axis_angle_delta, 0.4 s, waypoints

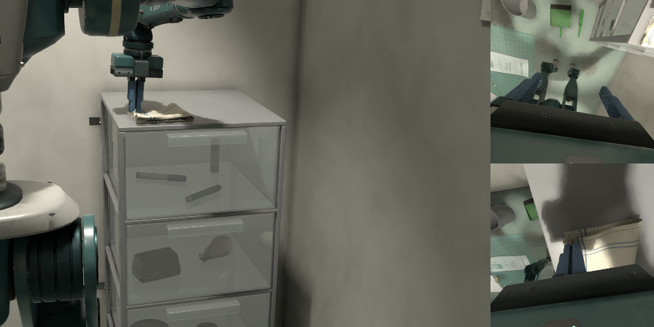R 568 -327 234, 0 6 -100, 11 -99 -6, 3. L 347 -65 467, 0 0 -100, 0 -100 0, 110. Camera -919 -105 564, 91 -30 -29, -31 -95 4

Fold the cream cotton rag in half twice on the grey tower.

right position: 0.0 0.0 0.3; rotation: -0.99 -0.16 0.01 2.0; gripper: 0.2
